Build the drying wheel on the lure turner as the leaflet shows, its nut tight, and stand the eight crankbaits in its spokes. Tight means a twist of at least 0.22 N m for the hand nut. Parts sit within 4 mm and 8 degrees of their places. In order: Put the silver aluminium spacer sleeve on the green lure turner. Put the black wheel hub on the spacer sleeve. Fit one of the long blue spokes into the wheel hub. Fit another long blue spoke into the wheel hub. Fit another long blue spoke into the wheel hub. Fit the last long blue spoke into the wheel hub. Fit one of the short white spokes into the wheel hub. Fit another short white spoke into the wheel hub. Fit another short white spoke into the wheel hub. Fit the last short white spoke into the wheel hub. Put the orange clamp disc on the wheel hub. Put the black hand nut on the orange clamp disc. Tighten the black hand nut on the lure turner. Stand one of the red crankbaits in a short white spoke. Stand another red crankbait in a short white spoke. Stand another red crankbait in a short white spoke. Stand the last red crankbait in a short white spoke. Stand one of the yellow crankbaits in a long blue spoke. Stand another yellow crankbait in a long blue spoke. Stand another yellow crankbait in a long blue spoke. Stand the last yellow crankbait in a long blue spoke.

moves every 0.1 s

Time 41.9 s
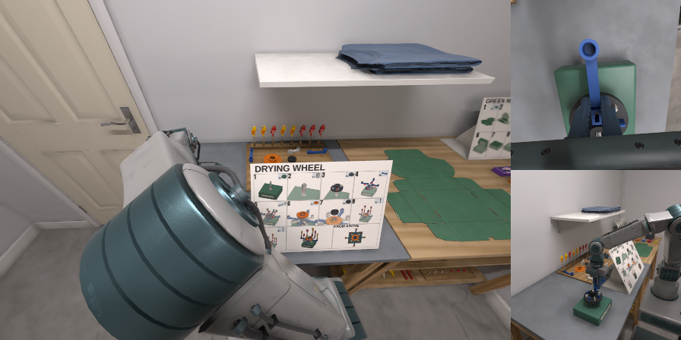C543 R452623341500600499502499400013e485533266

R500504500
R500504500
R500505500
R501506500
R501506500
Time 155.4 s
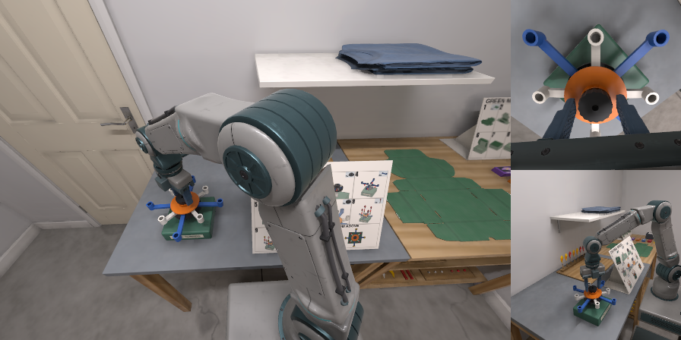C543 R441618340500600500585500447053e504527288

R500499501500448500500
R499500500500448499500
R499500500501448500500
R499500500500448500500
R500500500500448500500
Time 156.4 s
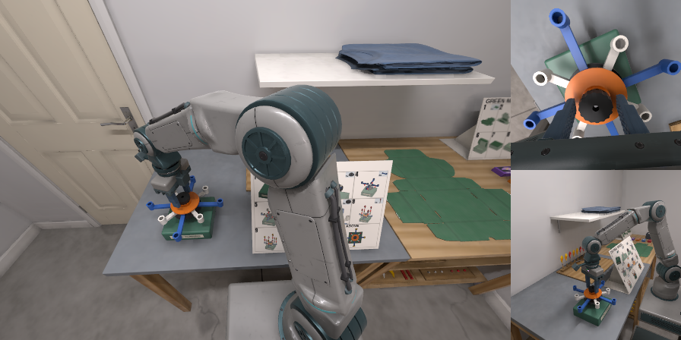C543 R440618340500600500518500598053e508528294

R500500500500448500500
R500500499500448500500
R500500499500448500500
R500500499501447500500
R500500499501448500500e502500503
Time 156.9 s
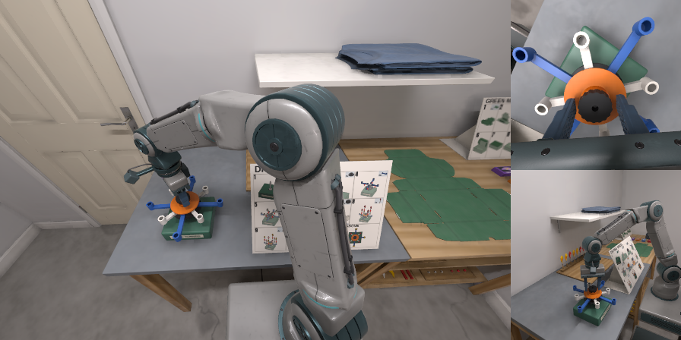C543 R440618340500600500428500570053e511528298

R501500499500448499500
R501499499500448499500
R501500500500448500500
R501500500500448500500
R501500500500448500500
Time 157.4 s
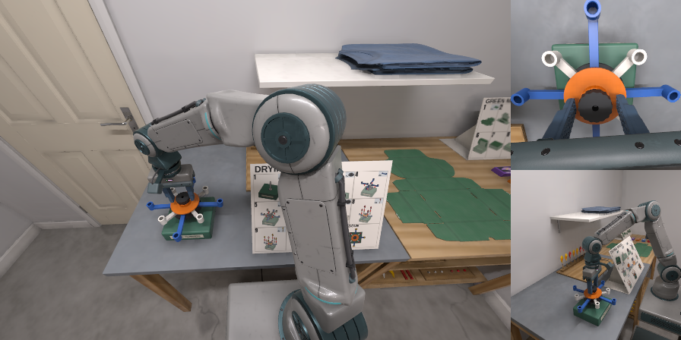C543 R441618340501600500402500480053e513529301

R501500500500448500500
R501500500500448500500
R501500500500451500500
R500500500500470501500
R500500500500489501500
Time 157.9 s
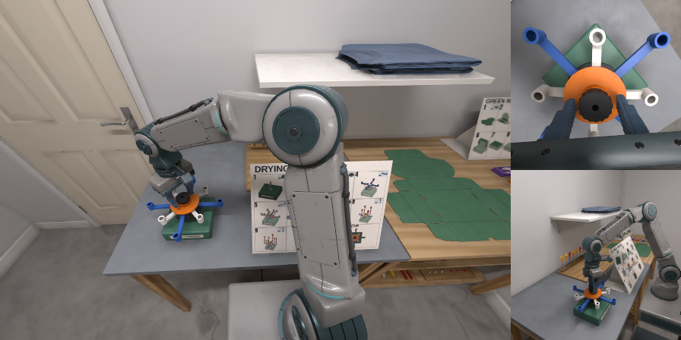C543 R441618340500600500443500418053e516530305

hold
hold
R500500500500501500480
hold
R500499499500500500500
hold
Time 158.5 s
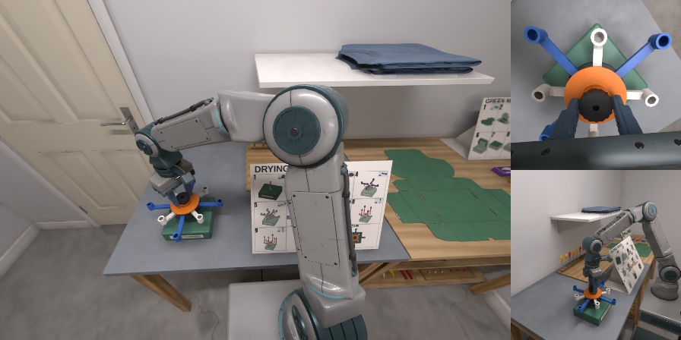C543 R441618340500600500443500418043e516530305

R500499499500504500500
R499499499500522500500
R499499499500541500500
R499499499500550500500
R499499499499552500500
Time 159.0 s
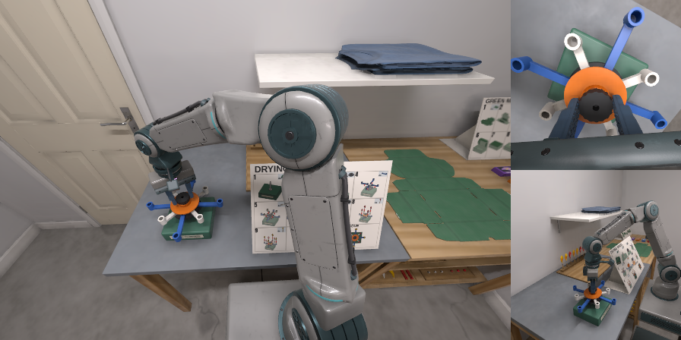C543 R441619340500600500415500447043e514529302

R498499500499552500500
R498499500500552500500
R498499500500553500500
R498499500500553501500
R498499501500552501500
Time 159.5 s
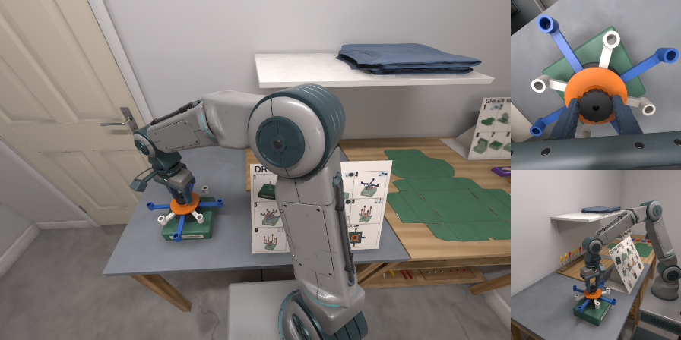C543 R441619340500600500413500550043e511528298

R499499501500552501500
R499499501500552501500
R499499501500553501500
R499499501500553501500
R499499501500552501500
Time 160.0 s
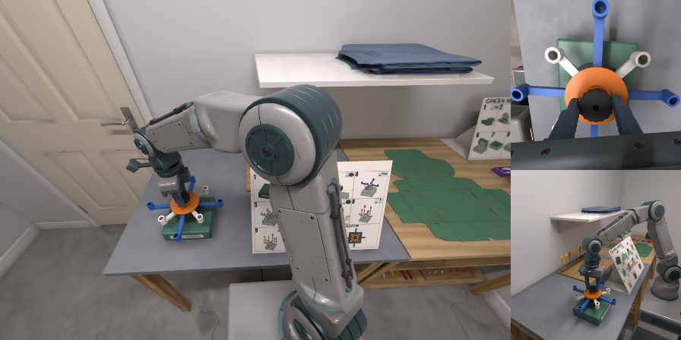C543 R441619340500600500493500600043e509528295

R500499501500552501500
R500499501500552501500
R500499501500552501500
R500499501500552501500
R501499501500552501500
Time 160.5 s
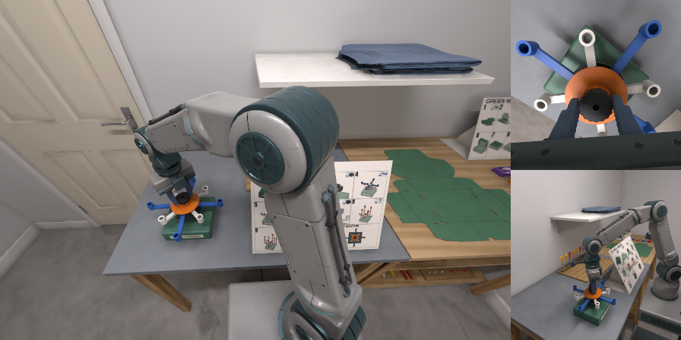C543 R441619340500600500578500563043e506528292

R501499500500553501500
R501499500500553501500
R501499500500552501500
R501499500500552501500
R501499499500552501500
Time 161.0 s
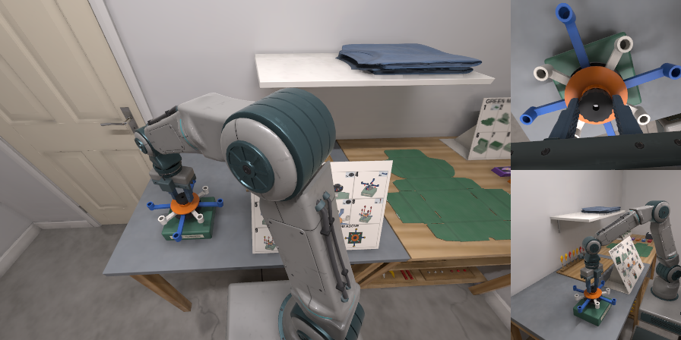C543 R441619340501600500595499470043e505528290

R501499499500552501500
R501499499500552501500
R501499499501552501500
R500499499501552501500
R500499499501552501500
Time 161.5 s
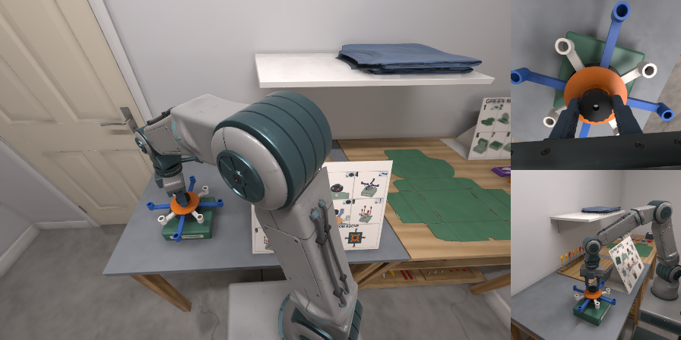C543 R441619340501600499529499404043e503527287

R500499498501552501500
R500499499501552501500
R499499499501549500500e494501491
R500499499501531500500
hold
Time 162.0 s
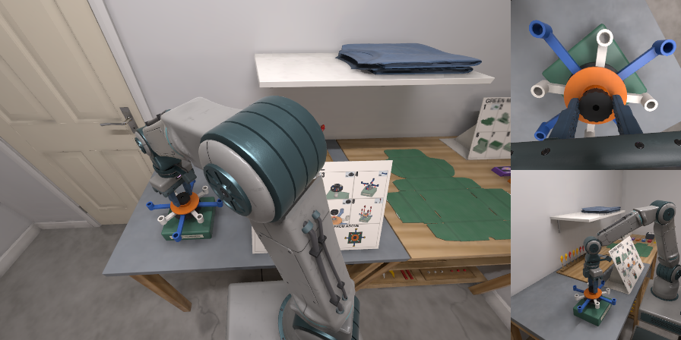C543 R441619340500600500447500415043e500528284

hold
R500499499500500500500
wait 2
R500499499500499500514
R500499499500499500509
hold
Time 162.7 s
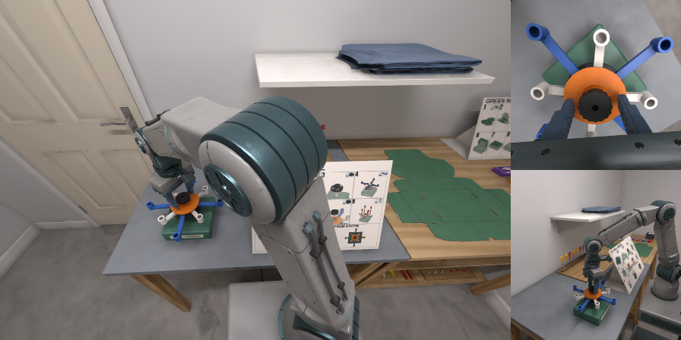C543 R441619340500600500446499416057e500527284

R500500500
R500500500500497500500
R500500501500479500500
R501500502501459500500
R502500502501449499500
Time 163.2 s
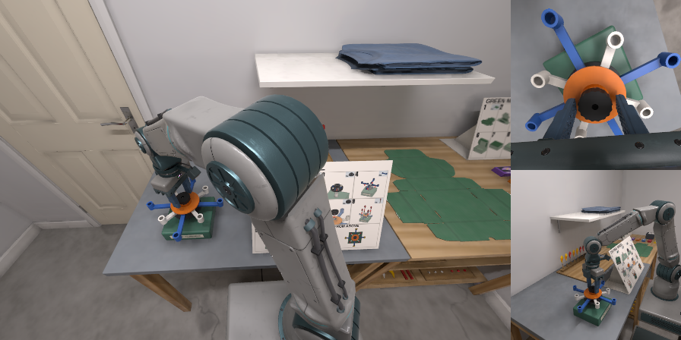C543 R441618340500600500475500403052e501527285

R501500501500448499500
R500500501500448500500
R500500501500448500500
R501499500500448500500
R500500500500448500500
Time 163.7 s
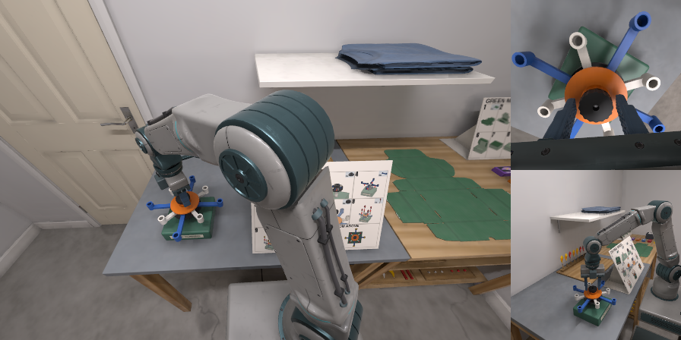C543 R441618340500600500566500425052e504527288

R500500500500448500500
R499500501500448499500
R499500501500448499500
R499500500500448500500
R500500499500448500500
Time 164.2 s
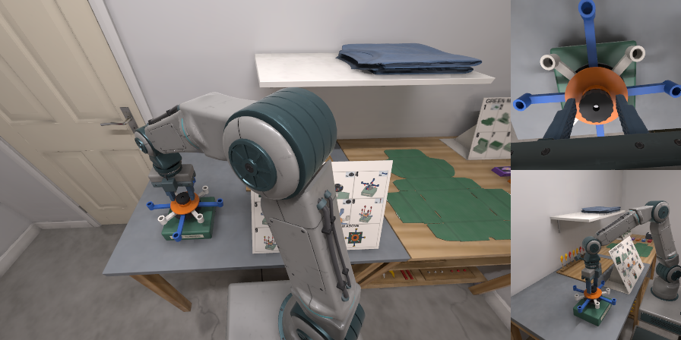C543 R441619341500600500599500512052e506527291

R500500500500448500500
R499500500500448500500
R499500500500448500500
R500500499501448500500
R500500500501448500500
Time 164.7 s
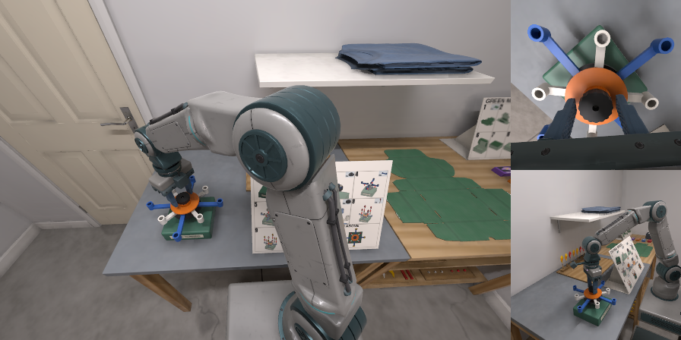C543 R440619340500600500545500589052e508528294

R500500500500448499500
R500500500500448499500
R500500499500448500500
R500499498500448500500
R500500499501448500500
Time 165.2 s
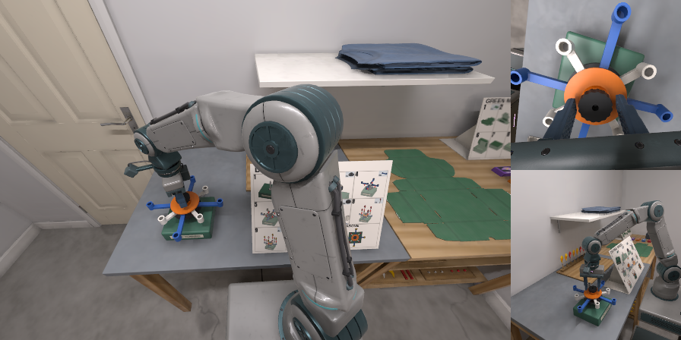C543 R440618340500600500461500592052e510528297

R500500500501448500500e503500503
R501500499500448500500
R500500499500448500500
R501500500500448500500
R501500500500448500500
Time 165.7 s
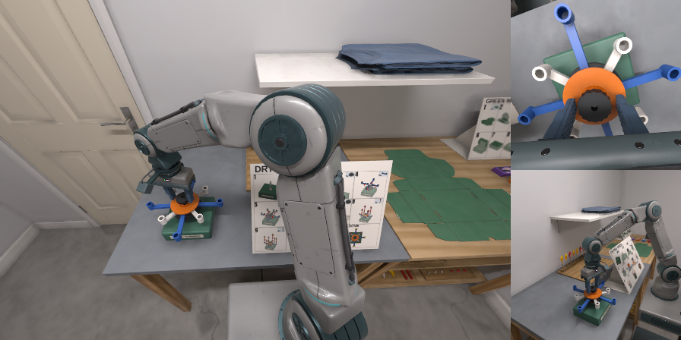C543 R440619340500600500400500509052e512529300

R501500499500448500500
R501500500501448500500
R501500500501448500500
R501500500500451500500
R501500500500469500500
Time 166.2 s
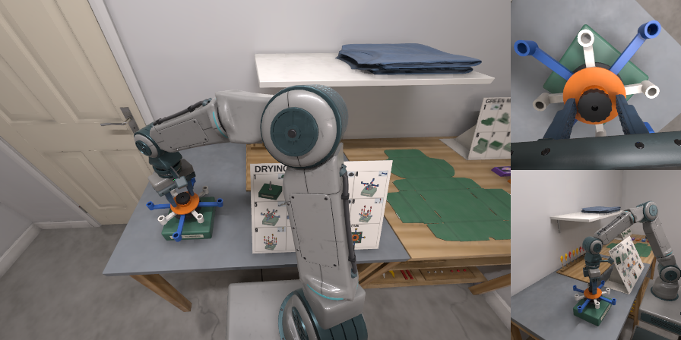C543 R441619340500600500435500424052e516530305

hold
hold
hold
R500500501500500500480
hold
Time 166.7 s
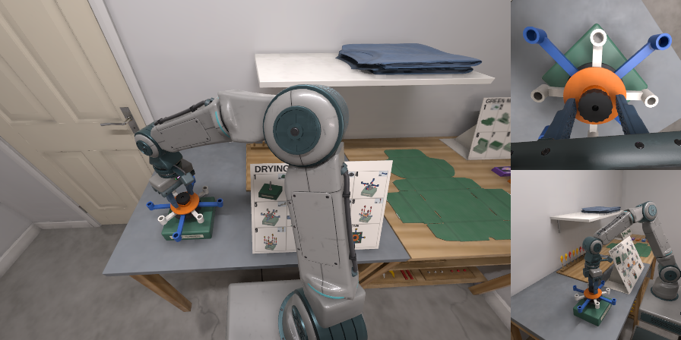C543 R441619340500600500443500418043e516530305

hold
hold
R499500499500504500500
R499500499500522500500
R499500499499541500500
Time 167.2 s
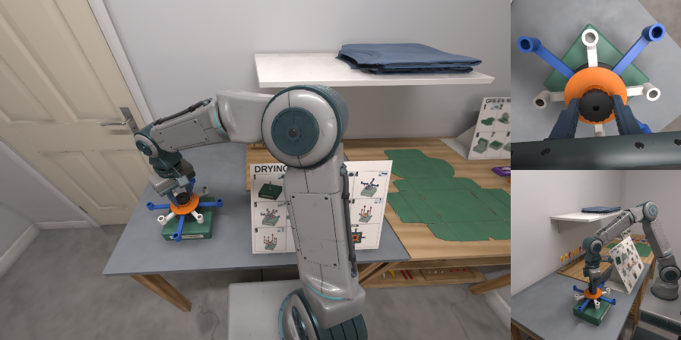C543 R441619340500600500432500426043e516530304

R498500499499550500500
R498500500500552500500
R498500500500552501500
R498500500500552501500
R498500501500552501500
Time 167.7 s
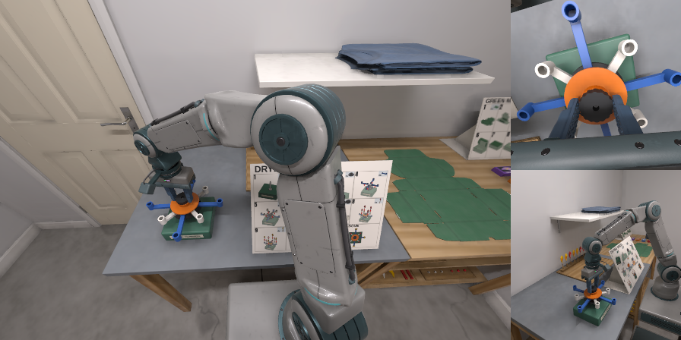C543 R441619340501600500402501522043e512529300

R498500501500552501500
R498500501500553501500
R499500501500553501500
R499500501500552501500
R499500502500552501500
